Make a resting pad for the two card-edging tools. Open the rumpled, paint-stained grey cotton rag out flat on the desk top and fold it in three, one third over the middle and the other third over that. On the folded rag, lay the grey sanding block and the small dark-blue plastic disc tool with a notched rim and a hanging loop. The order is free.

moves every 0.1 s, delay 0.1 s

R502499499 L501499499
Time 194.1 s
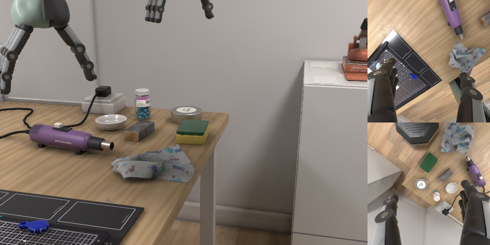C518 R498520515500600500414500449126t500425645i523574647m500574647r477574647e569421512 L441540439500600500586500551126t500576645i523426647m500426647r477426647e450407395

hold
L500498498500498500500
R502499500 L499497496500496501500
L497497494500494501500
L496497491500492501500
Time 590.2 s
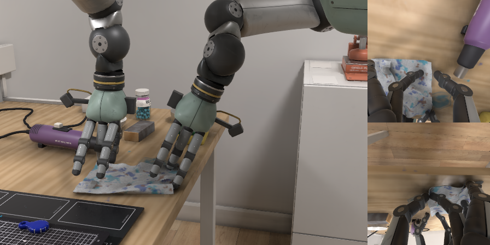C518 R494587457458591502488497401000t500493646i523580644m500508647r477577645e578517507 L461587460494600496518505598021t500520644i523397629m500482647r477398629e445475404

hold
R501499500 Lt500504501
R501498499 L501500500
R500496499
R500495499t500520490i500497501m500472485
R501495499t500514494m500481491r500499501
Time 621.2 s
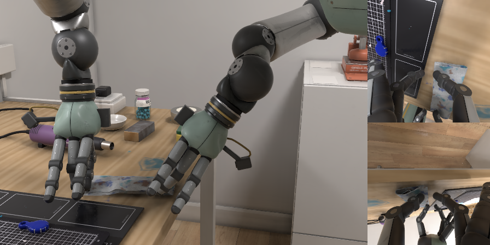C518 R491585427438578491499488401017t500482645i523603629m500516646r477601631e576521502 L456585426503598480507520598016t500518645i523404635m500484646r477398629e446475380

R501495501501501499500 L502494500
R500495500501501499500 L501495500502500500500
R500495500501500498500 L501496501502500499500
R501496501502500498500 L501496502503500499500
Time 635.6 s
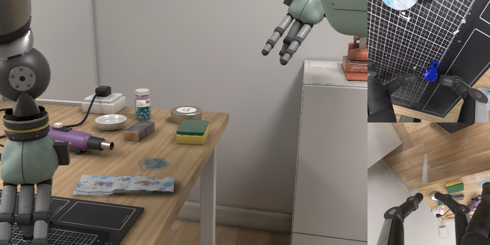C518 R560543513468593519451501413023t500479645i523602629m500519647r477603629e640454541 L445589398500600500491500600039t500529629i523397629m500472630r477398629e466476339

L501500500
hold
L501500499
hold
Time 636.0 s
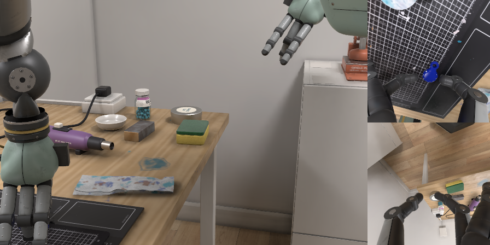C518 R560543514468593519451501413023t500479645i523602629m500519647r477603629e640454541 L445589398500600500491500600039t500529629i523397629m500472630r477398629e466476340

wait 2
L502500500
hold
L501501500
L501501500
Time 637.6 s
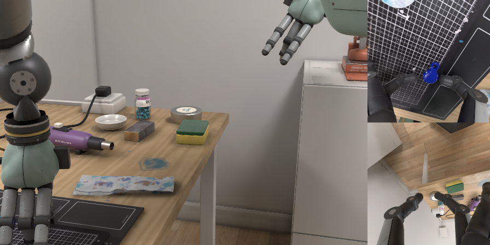C518 R560543513468593519451501413023t500479645i523602629m500519647r477603629e640454541 L445590397500600500491500600038t500529629i523397629m500473630r477398629e465476340

hold
Lm500505500
Lt500497500m500505500
hold
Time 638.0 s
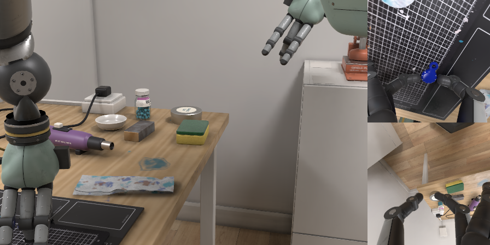C518 R560543514468593519451501413023t500479645i523602629m500519647r477603629e640454541 L445590398500600500491500600029t500525629i523397629m500478630r477398629e465476340

Lt500502500m500500501
Lt500500499i500503502m500503499r500502502
Lt500498499i500506505m500505498r500506505
Li500506505
Lt500496499i500506505m500506498r500506505
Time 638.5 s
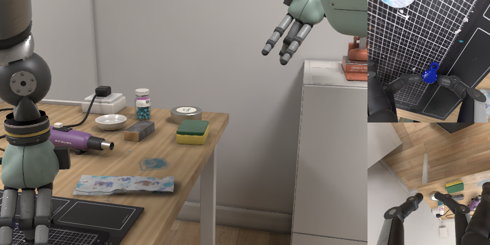C518 R560543513468593519451501413023t500479645i523602629m500519647r477603629e640454541 L445590397500600500491500600027t500525628i523400631m500480630r477400631e465476340

L501498500i500506505r500506505
L501496500t500495499i500506505r500506505
L501494500i500506505r500506505
L501492500i500506505r500506505
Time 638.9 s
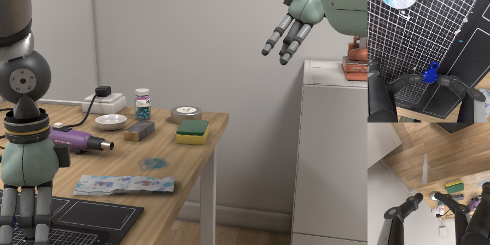C518 R560543514468593519451501413023t500479645i523602629m500519647r477603629e640454541 L445589397500600500491500600026t500524629i523405636m500481630r477405635e466475340

L501491500i500507505r500506505
L500490500
L501490500
L502489502
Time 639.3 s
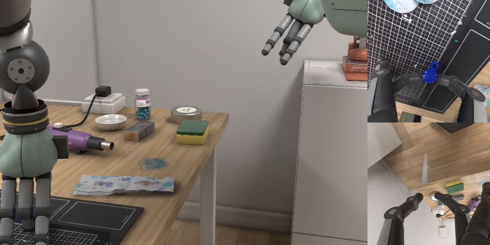C518 R560543514468593519451501413023t500479645i523602629m500519647r477603629e640454541 L445585397500600500491500600026t500524629i523414642m500481630r477412640e467475338

L502489504
L503489505
L503490506
L504493507
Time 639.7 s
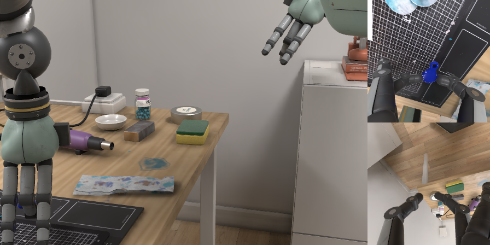C518 R560543514468593519451501413023t500479645i523602629m500519647r477603629e640454541 L446581400500600500491500600026t500524629i523415642m500481630r477412641e467475338

L504495509500499500500
L504496510500498500500
L505497511500498500500
L507497512500498500500
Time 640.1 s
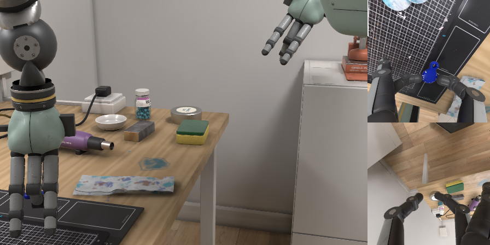C518 R560543514468593519451501413023t500479645i523602629m500519647r477603629e640454541 L447579404500600500489500599026t500524629i523415642m500481630r477412641e465475341

L508497513500498500500
L508497514500498500500
L508497515500498500500
L509497515500498500500
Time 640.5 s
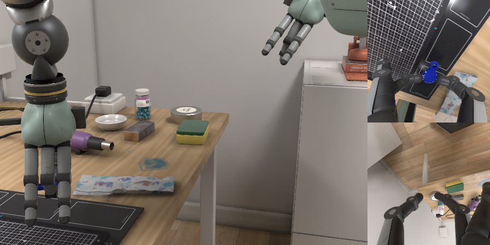C518 R560543514468593519451501413023t500479645i523602629m500519647r477603629e640454541 L450579410500600500486500599026t500524629i523415642m500481630r477412641e462475345

L509498516500498500500
L509498517500498500500
L509499516500498500500
L509499516
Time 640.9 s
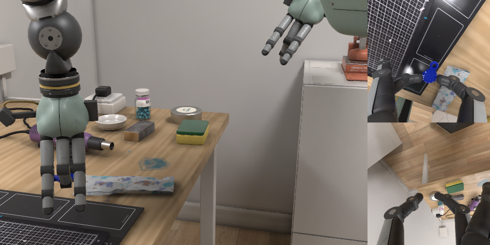C518 R560543514468593519451501413023t500479645i523602629m500519647r477603629e640454541 L454578417500600500483500598026t500524629i523415642m500481630r477412641e457476351

L508499516500499500500
L508500515
L508501514500499500500
L508501515
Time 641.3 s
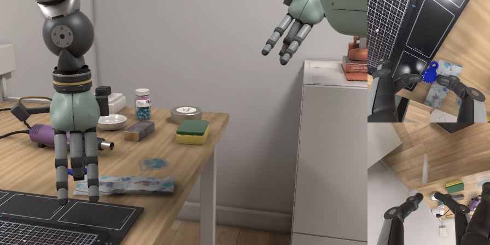C518 R560543514468593519451501413023t500479645i523602629m500519647r477603629e640454541 L457579424500600500481500598026t500524629i523415642m500481630r477412641e454477358

L508501515501499500500
L507502513
L507502512500499500500
L507502512
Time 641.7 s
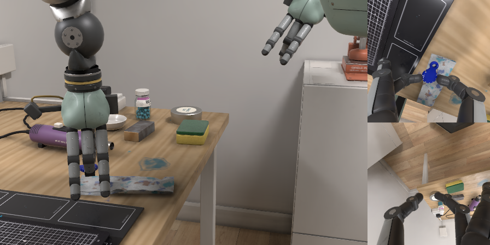C518 R560543514468593519451501413023t500479645i523602629m500519647r477603629e640454541 L459580430500600501480500598026t500524629i523415642m500481630r477412641e452478362

L506502512
L505502510500499501500
L505501509
L505501508
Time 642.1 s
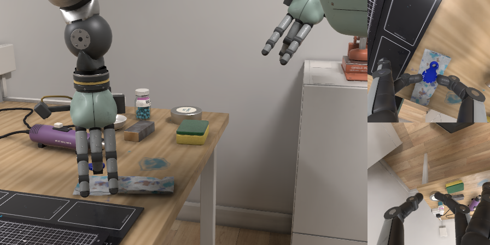C518 R560543514468593519451501413023t500479645i523602629m500519647r477603629e640454541 L461581435500600500479500598026t500524629i523415642m500481630r477412641e450479369

L504501506
hold
hold
hold
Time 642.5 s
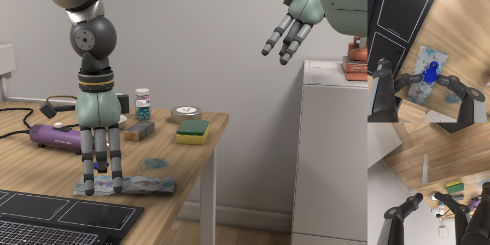C518 R560543514468593519451501413023t500479645i523602629m500519647r477603629e640454541 L462582437500600500479500598026t500524629i523415642m500481630r477412641e449479372

L501500499e499497503
L501501499
L501502500499500500500
L501503500498500499500
